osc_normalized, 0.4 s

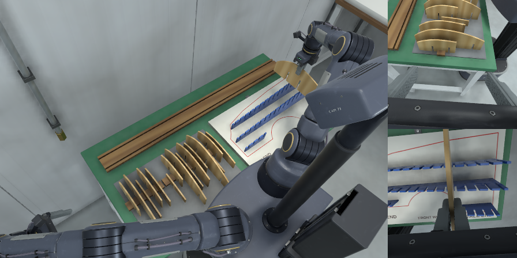R 311 -593 239, 0 1 -100, -11 -99 -1, 6. L 395 510 211, -9 -76 -64, -99 11 0, 110. Base. Camera -22 465 1191, 37 -42 -83, -69 -72 5

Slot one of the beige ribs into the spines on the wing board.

[-0.059, -0.536, 0.001, 0.000, 0.000, 0.000, 1.00, 0.000, -0.002, 0.001, 0.000, 0.000, 0.000, -1.00, 0.000, 0.000, 0.000]
